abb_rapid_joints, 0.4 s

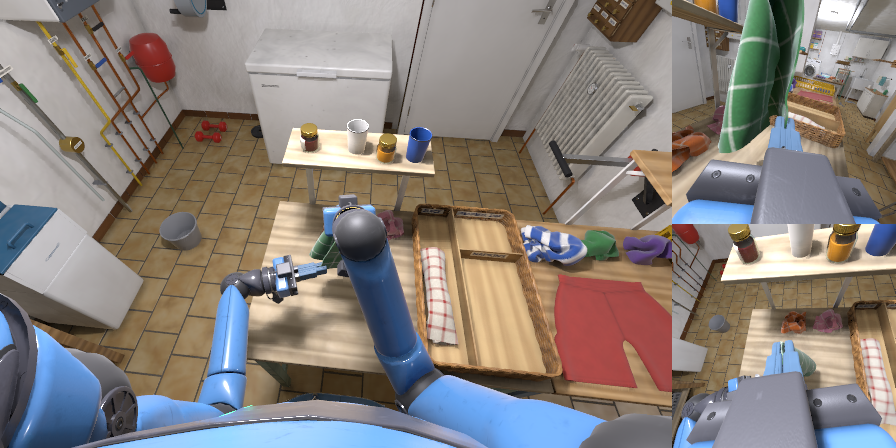R joints -39 14 130 -19 -99 16, 506 32 406, 72 16 -67, 21 -98 -2, 5. L joints 14 -6 89 90 -84 -98, 456 80 220, 34 -94 -1, -94 -34 0, 2. Torso joints 802. Base. Head 6 54. Camera 103 7 918, 58 6 -81, 10 -99 0
T_ROB_R: MoveAbsJ [-38.6,13.6,130.2,-19.0,-98.6,16.5], vmax, fine, tool0;
T_ROB_R: g_MoveTo 5.1;
T_ROB_L: MoveAbsJ [13.9,-6.1,88.6,90.0,-83.9,-97.7], vmax, fine, tool0;
T_ROB_L: g_MoveTo 1.8;
Set_torso [801.9];
Set_base [0.0,0.0,0.0];
Set_head [5.7,54.2];

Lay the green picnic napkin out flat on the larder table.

T_ROB_R: MoveAbsJ [-35.5,14.3,129.2,-15.5,-101.1,27.0], vmax, fine, tool0;
T_ROB_R: g_MoveTo 3.1;
T_ROB_L: MoveAbsJ [15.7,-4.5,91.6,84.0,-86.2,-96.6], vmax, fine, tool0;
T_ROB_L: g_MoveTo 0.0;
Set_base [-0.1,0.0,0.0];
